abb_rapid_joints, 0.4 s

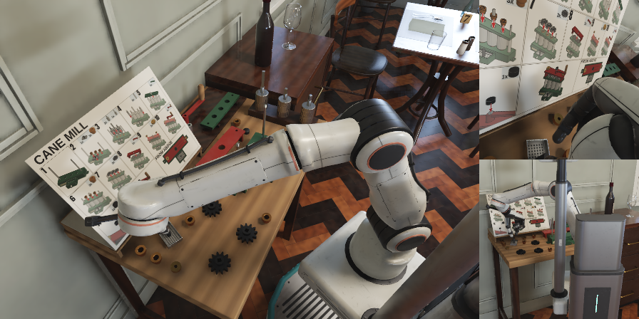R joints -62 22 88 -66 94 78, 452 439 68, 0 -2 -100, 82 -57 1, 9, tips 21 45 176, 22 88 178, 9 62 105, -14 57 93, -30 56 84. Torso joints 379. Camera -29 578 792, 53 -43 -73, -63 -78 0
MoveAbsJ [-61.7,22.0,87.9,-66.4,94.2,78.2], vmax, fine, tool0;
g_MoveTo 9.0;
Set_thumb [21.1,44.5,176.2];
Set_index [22.0,87.8,177.5];
Set_middle [9.0,61.9,105.2];
Set_ring [-14.3,56.9,93.3];
Set_little [-30.4,55.8,84.4];
Set_torso [379.1];

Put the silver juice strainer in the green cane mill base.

MoveAbsJ [-61.6,22.5,88.5,-65.2,92.2,79.7], vmax, fine, tool0;
g_MoveTo 11.6;
Set_thumb [21.0,42.8,176.6];
Set_index [21.5,89.8,177.9];
Set_middle [8.9,61.8,105.6];
Set_ring [-14.4,56.9,93.8];
Set_little [-30.0,55.9,84.9];
